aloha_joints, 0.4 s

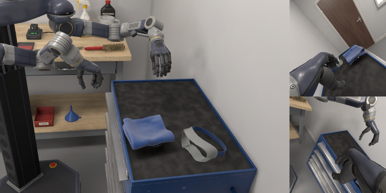R joints -80 68 60 109 -34 -115 -67, 366 82 128, 0 0 -100, 34 94 0, 29, tips 15 25 125, 21 68 125, 4 69 125, -12 69 121, -27 70 109. L joints 65 77 -64 81 106 -64 -38, 575 283 181, 27 -27 -92, -65 65 -38, 60, tips 15 -9 124, 21 -84 125, 4 -84 125, -12 -85 122, -28 -87 109. Torso joints 625. Camera 1102 -682 740, -43 73 -53, 83 55 8
[1.138, 1.343, -1.115, 1.407, 1.855, -1.114, -0.658, 0.62, 0.015, -0.009, 0.124, 0.021, -0.084, 0.125, 0.004, -0.084, 0.125, -0.012, -0.085, 0.122, -0.028, -0.087, 0.109, -1.397, 1.188, 1.051, 1.895, -0.588, -2.012, -1.164, 0.30, 0.015, 0.025, 0.125, 0.021, 0.068, 0.125, 0.004, 0.069, 0.125, -0.012, 0.069, 0.121, -0.027, 0.070, 0.109, 0.625]

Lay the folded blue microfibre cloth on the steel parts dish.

done
